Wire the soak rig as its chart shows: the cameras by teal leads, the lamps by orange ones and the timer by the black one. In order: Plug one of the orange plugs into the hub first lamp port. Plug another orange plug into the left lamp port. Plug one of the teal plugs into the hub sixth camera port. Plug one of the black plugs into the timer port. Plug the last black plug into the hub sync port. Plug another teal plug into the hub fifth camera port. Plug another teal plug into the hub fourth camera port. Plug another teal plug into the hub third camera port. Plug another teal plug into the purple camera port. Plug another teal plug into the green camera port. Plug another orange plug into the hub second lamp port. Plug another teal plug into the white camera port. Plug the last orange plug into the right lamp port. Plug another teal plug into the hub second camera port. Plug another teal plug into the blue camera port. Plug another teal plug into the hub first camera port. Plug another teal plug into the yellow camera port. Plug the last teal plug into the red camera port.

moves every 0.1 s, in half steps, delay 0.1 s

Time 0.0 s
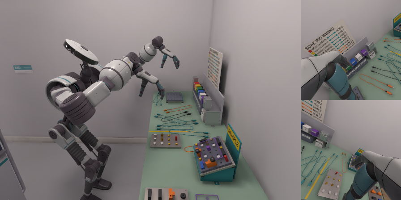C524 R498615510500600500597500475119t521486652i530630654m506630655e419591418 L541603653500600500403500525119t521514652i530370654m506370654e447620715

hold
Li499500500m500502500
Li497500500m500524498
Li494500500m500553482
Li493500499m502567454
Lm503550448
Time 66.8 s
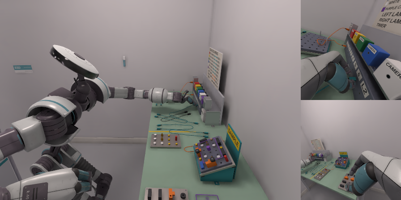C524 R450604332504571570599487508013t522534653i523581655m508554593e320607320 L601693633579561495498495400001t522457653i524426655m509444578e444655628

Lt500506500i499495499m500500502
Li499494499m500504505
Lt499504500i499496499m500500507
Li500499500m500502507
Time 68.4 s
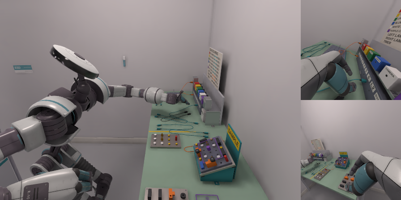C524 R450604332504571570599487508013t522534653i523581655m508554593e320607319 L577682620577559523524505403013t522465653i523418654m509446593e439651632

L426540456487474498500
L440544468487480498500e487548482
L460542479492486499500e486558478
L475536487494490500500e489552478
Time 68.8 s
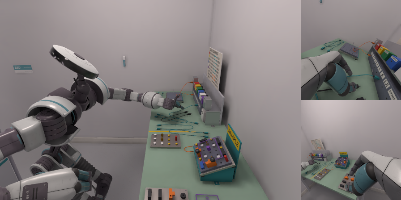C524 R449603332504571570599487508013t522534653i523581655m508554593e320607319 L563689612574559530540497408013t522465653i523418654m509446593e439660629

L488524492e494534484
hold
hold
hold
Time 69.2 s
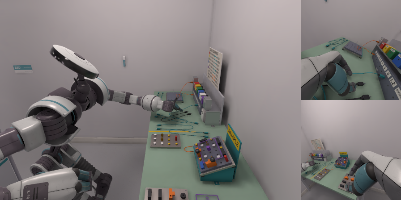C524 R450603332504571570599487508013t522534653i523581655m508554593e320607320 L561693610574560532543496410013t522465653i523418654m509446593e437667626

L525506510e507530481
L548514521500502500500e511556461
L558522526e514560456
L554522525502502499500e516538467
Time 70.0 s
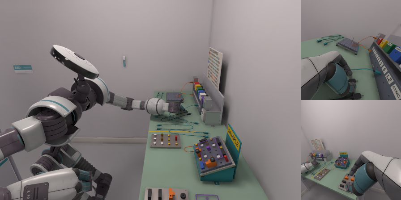C524 R450603332504571570599487508013t522534653i523581655m508554593e320607319 L573700616574560531541496409013t522465653i523418654m509446593e441678617

hold
L500508500i499499500
Lt500494499i500504499m500500498
Lt500489498i501509498m500501496
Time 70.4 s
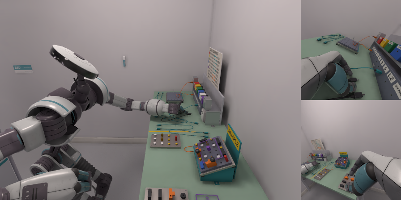C524 R449604332504571570599487508013t522534653i523581655m508554593e320607319 L573702616574559531541496409013t523466653i524419654m509446593e440679616

Lt500487497i501511497
Lt499490497i500509498m500500496
L500502500t498492498i500506499m500500496
Lm500500496
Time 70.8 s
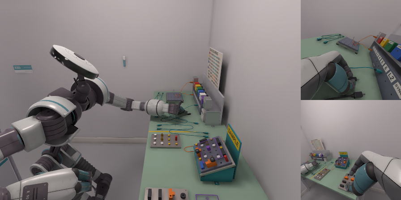C524 R450604332504571570599487508013t522534653i523581655m508554593e320607320 L573702616574560531541496409000t524456651i524427652m509446588e440679616

L500502500i501506499m500500496
Lt499492498i501507498m500500496
Lm500500496
Lt499491498i501508498m500500496
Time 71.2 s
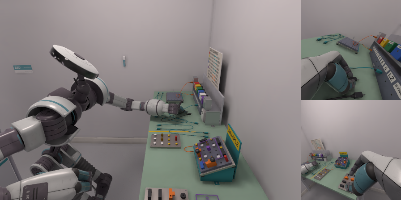C524 R450604332504571570599487508013t522534653i523581655m508554593e320607319 L573702616574560531541496409000t524456652i524427653m509446583e440679616

hold
Lm500499498
hold
Lt499490497i501509497m500498499
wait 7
L488498495e489510496
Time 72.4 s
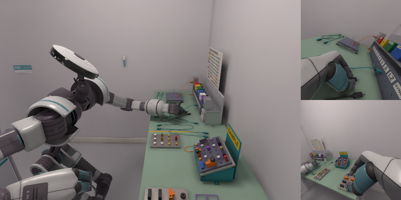C524 R450604332504571570599487508013t522534653i523581655m508554593e320607319 L573702616574560531541496409000t523456652i524427653m509444579e440679616

L471492488e475524493
L452484481e461540486
L442476479e455552479
L458450486502502499500e472538480
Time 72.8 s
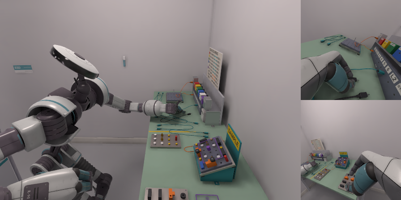C524 R450604332504571570599487508013t522534653i523581655m508554593e320607320 L566700613574560530541496409000t522455652i524427653m509444579e436683615

L486422496502504499500e497504497
L508398506500510500500e512470519
L512394511497516500500t502494499i501505499e509456532
L516396515497526500500t502496499i501504499e496448544
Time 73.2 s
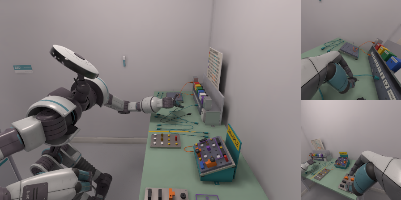C524 R450603332504571570599487508013t522534653i523581655m508554593e320607320 L563684612576560526536495407000t522455652i524427653m509444579e433686614

L519406518497534497500t501497499i500503499e483442550
L521420521497538497500i500503499
L523438520499540498500t500495499i500505499
L526458512500540500500t501493498i501506498
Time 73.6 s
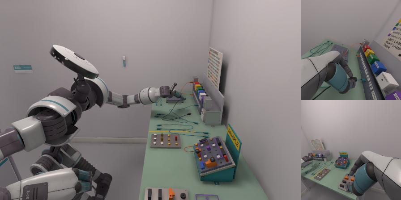C524 R450603332504571570599487508013t522534653i523581655m508554593e320607320 L567666615580559507514493401001t523456652i524426654m509444579e430675623

L528480502504536499500t501492498i501507498
L536526492507520499500t501491497i501509497e494494505
L545570484510506499500t502490497i502510497e515522481
L555598484e528544465
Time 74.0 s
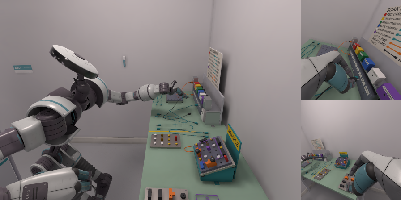C524 R449603332504571570599487508013t522534653i523581655m508554593e320607319 L574666615580560494495497400000t523455652i524427654m509444579e426669628

L556598488504498499500e530550458
L550584493t501490497i501510497e528542462
L540564494502500499500e520532469
L529546496e514522477
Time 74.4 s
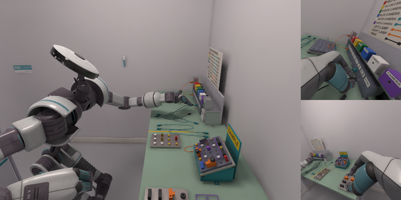C524 R450604332504571570599487508013t522534653i523581655m508554593e320607319 L585683613580560497496500400000t523455652i524427654m509444579e433677621

L519530497e508514485
L509518498t501491498i501508498
L503508500t501496499i501504499
Lt501497499i500503499
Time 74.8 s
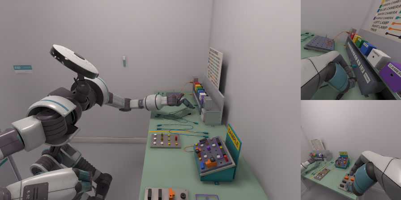C524 R450604332504571570599487508013t522534653i523581655m508554593e320607320 L588689612580560496495500400000t523455652i524427654m509444579e435680617

Lt501497499
Lm500501501
L503504497
L512506495500496500500
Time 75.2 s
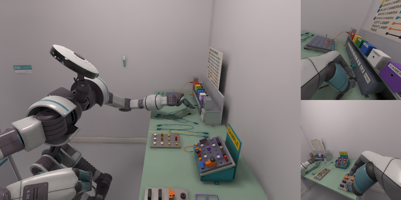C524 R450603332504571570599487508013t522534653i523581655m508554593e320607320 L588689612580560496496500400001t523456652i524426654m509444579e435681617

L517510493500494500500
L520510490500494500500
L519508491500496500500
L517502495
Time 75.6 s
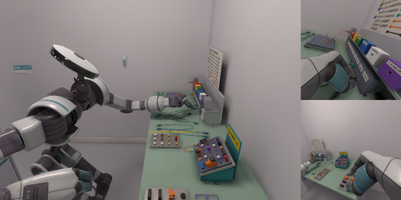C524 R450604332504571570599487508013t522534653i523581655m508554593e320607320 L591691611580560499498500400000t523456652i524426654m509445580e439683614

L512502495502498499500
L506502498
hold
hold
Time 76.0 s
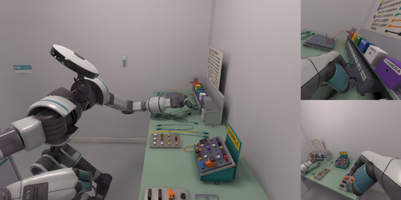C524 R450604332504571570599487508013t522534653i523581655m508554593e320607320 L593691610580560500500501400000t523456652i524426654m509445580e441684611

hold
L501502502499500498500
L504502502
L505506503
L507504502
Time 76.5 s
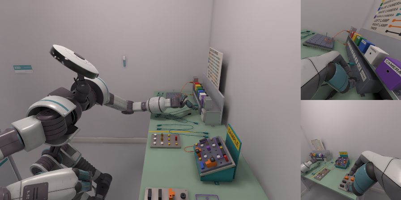C524 R450603332504571570599487508013t522534653i523581655m508554593e320607320 L594691611581559500500500400000t523456652i524426654m509445580e441684611

L507506502
L507504502
L504504502
L504502502
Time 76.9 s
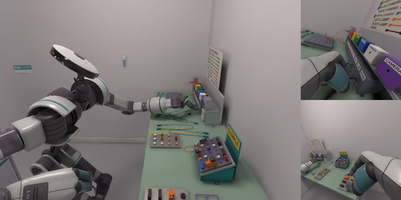C524 R450603332504571570599487508013t522534653i523581655m508554593e320607320 L595692611581559500500500400000t523456652i524426654m509445580e442685610

L503500500
hold
Lt501495499i501505499
Lt501496499i501504499
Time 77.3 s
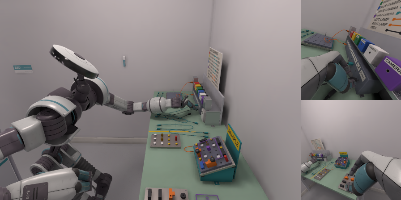C524 R450603332504571570599487508013t522534653i523581655m508554593e320607320 L596692611581559500500500400000t523456652i524426654m509445580e443685610

hold
L503502500t501494498i501507498
L507502499t501495499i501505499m500499499
L509502498e508496501
L510502496t501494499i501507498
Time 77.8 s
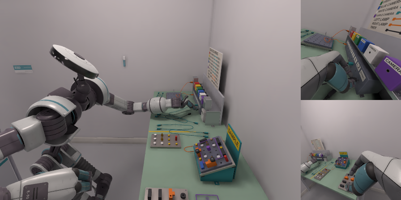C524 R450603332504571570599487508013t522534653i523581655m508554593e320607320 L596692611581559500500500400000t523455652i524426654m509445579e443685610

L509502498t501496499i500505498
Lt501495499i500506498
Lt502493498i501507498
L504502499t502491498i501509498
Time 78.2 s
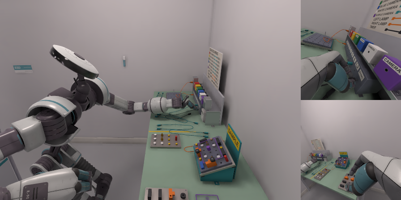C524 R450603332504571570599487508013t522534653i523581655m508554593e320607319 L597693611581559500500500400000t523455653i524427654m509444579e444685610

Lt502490497i501510497
Lt502487496i502514496
L506502498t503486495i503514495
L509500498t503485495i503516494
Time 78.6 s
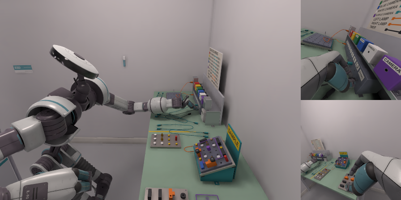C524 R449603332504571570599487508013t522534653i523581655m508554593e320607319 L597693611581559500500500400000t523454652i524427654m509444579e444685610

L512502495
L510502496t499493498i500507498
L506502498t499499500i500501500
Lt498507503i499493503m500502514
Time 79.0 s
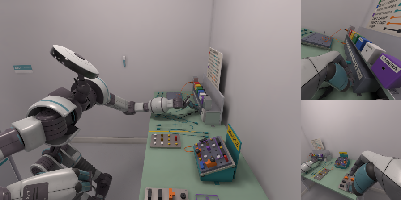C524 R450604332504571570599487508013t522534653i523581655m508554593e320607320 L599693610581559500500500400000t523449651i525433653m509444579e446685609

Lt498503502i499496502
Lt499500502i500499502
Lt499496500i500504500
L490490501t500506500i499496500
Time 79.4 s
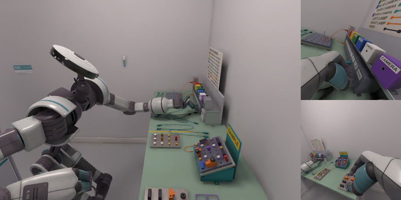C524 R450603332504571570599487508013t522534653i523581655m508554593e320607319 L599693610581559500500500400000t521452653i524429655m509446592e446685609

L474472501501500502500t500511500i499492500
L453452504501498504500t500514500i498488500
L433436506501498507500i499492500e466468543
L417430509502498509500e457458554
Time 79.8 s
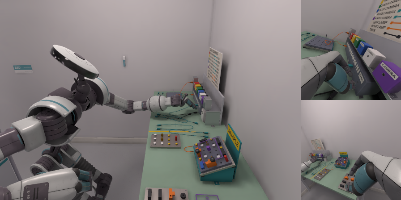C524 R450604332504571570599487508013t522534653i523581655m508554593e320607319 L592686611580560501501500400008t521462653i523422655m509446592e443683611

L407438510504496510500e451456556
L400456511505496514500e446460553
L396470512505496517500e440460550
L393478514505494517500e437458547
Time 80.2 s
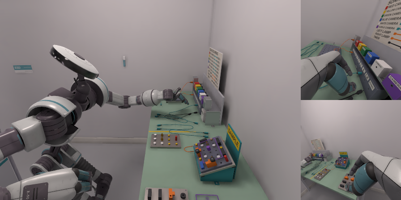C524 R450604332504571570599487508013t522534653i523581655m508554593e320607320 L573675613575566505503503400012t521465653i523419655m509446593e433675622

L391478513503494516500e436458543
L401476512503494516500e441466536
L417480509502496514500e453474525
L439488506502496511500e466484516
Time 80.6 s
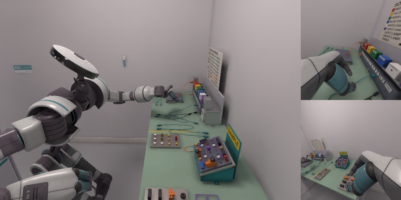C524 R449603332504571570599487508013t522534653i523581655m508554593e320607320 L552670615568572509507506400012t521465653i523419655m509446593e419668631

L457494506
L474498504501498504500
hold
L498500501500500503500
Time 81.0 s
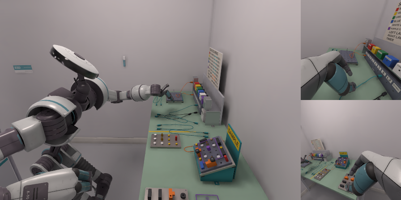C524 R450603332504571570599487508013t522534653i523581655m508554593e320607320 L544669616566575510508507401012t521465653i523419655m509446593e413666632

hold
hold
L511480506495500504500
L525460516491498508500e538466509
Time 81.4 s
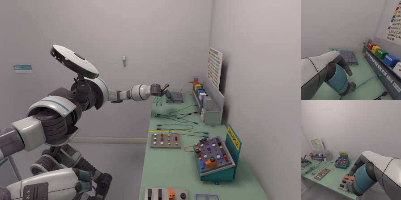C524 R450604332504571570599487508013t522534653i523581655m508554593e320607320 L544669616565576510507507401012t521465653i523419655m509446593e413666633

L539444527488498513500e554434519
L546442531486500518500e560430517
L555450529485500516500e562428512
L564478518485498510500e559442504
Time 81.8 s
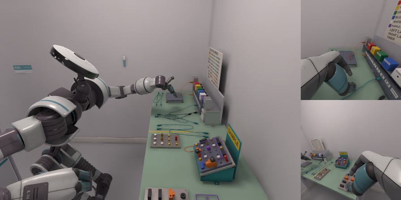C524 R450604332504571570599487508013t522534653i523581655m508554593e320607319 L552659621557582503508499400012t521465653i523419655m509446593e423656635

L572504509489496502500e562492483
L570540492495494491500e550550464
L564570473500492482500e537574457
L555588462503490476500e520574459
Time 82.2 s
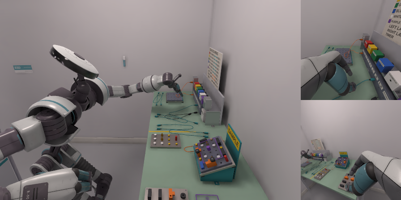C524 R450604332504571570599487508013t522534653i523581655m508554593e320607319 L564660623556583499511492401012t521465653i523419655m509446593e435653633

L548592461506490473500e513580454
L544596459509490474500e509590447
L539598460509492476500
L533586465508494479500
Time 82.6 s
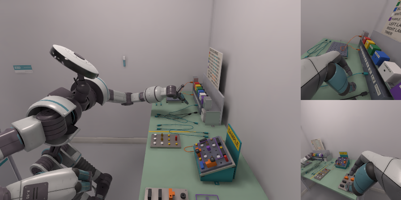C524 R449604332504571570599487508013t522534653i523581655m508554593e320607319 L576679615569572507517494402012t521465653i523419655m509446593e439668624

L524570473507494483500
L515550481504496489500
L509532489502498493500
L505516496
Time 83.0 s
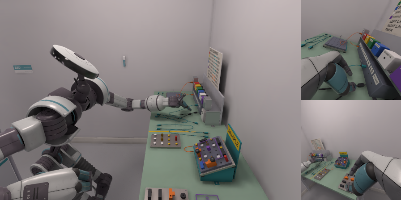C524 R450603332504571570599487508013t522534653i523581655m508554593e320607319 L581691610575565512519496402012t521465653i523419655m509446593e441680615

L502508499500500497500
hold
hold
hold
L525506502e517498493
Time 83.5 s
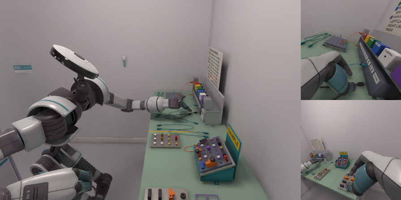C524 R450603332504571570599487508013t522534653i523581655m508554593e320607320 L581693610576563512519496402012t521465653i523419655m509446593e440681615

L549512505500502500500
L562520507
L553524506500504500500
L535526504
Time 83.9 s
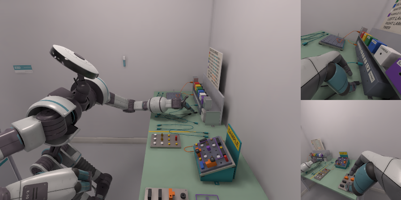C524 R449603332504571570599487508013t522534653i523581655m508554593e320607320 L588694611576563512519496402012t521465653i523419655m509446593e446682611

L517526504
L504528502e499506496
L502526499e497504497
L500516500e497502500
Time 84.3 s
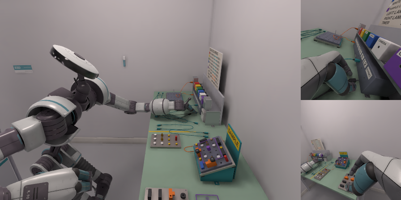C524 R450603332504571570599487508013t522534653i523581655m508554593e320607319 L594700612577563511517496402012t521465653i523419655m509446593e448683608

hold
L500508500
Li499499500
hold
Lt499496500i500503500
L502504499t499495500i500504500
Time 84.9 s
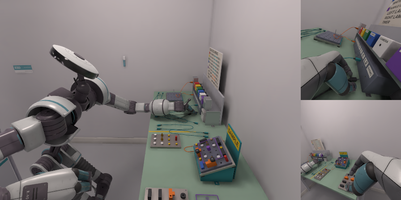C524 R449604332504571570599487508013t522534653i523581655m508554593e320607320 L594701612577563511517496402012t522465653i523419655m509446593e448683609

Lt499495500i500505500
Lt499495500i500505500
Lt499495500i500505500
Lt499495500i501505500
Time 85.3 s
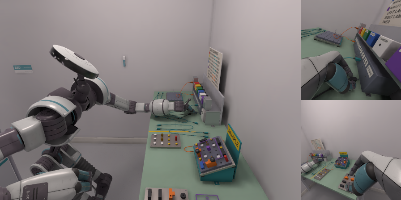C524 R450604332504571570599487508013t522534653i523581655m508554593e320607320 L594701612577563511517496402005t522460654i524424655m509446592e448683608

Lt499494500i501506500
Lt499498500i500501500
Lt499494498i501506498m500500499
Lt500489496i502511496m500500496
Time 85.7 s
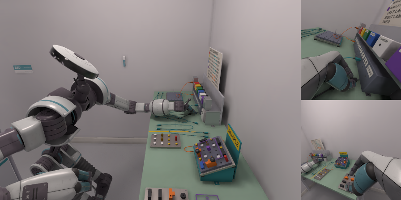C524 R449603332504571570599487508013t522534653i523581655m508554593e320607319 L594701612577563511517496402001t523458654i524427656m509446592e448683608

Lt500485495i502514495
Lt500485495m500500496
Lt500485495i502514495m500500496
Lm500500496
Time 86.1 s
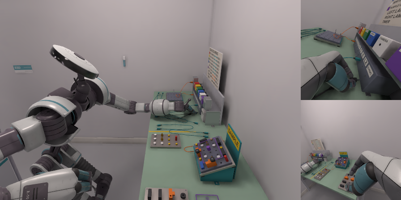C524 R450604332504571570599487508013t522534653i523581655m508554593e320607320 L594702612577563511517496402000t523456653i524429655m509446588e448683608

Lm500500496
L500500500
L500490500m500500496
L499476498t499488496i502512496
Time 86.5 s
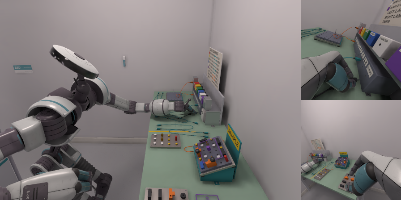C524 R450604332504571570599487508013t522534653i523581655m508554593e320607319 L594702612577563511517496402000t523456653i524429655m509446584e448683608

L496452498t500492498i501508498m500500496
L493434498500502497500t500493498i501506498m500499497e499478520
L485416498499508493500e487468533
L473406497498512491500t501493498m500499500e473464545
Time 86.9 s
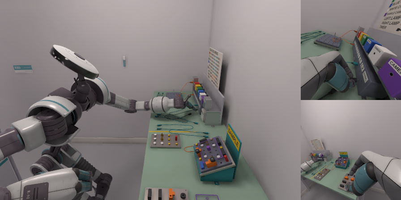C524 R450604332504571570599487508013t522534653i523581655m508554593e320607320 L593691611578562510516496401000t522457653i524428655m509445579e449681610

L459402493496518490500t501492498i501508498e453460555
L450408491494524487500t501491498i501509498e438456563
L438422488492528485500t502490497i502511497e416454568
L432434480491530484500t502488496i502513495m500500499e407454566
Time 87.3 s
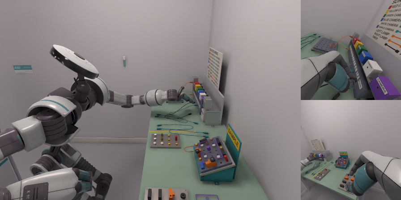C524 R450604332504571570599487508013t522534653i523581655m508554593e320607320 L585672609583555498503492400000t522456653i524428655m509444579e440673620

L426446464488528486500t502486496i502514495e410458555
L425456448485524492500t502485495i502514495e424468541
L448482431486514505500e475484514
L478508418489500518500e535504488
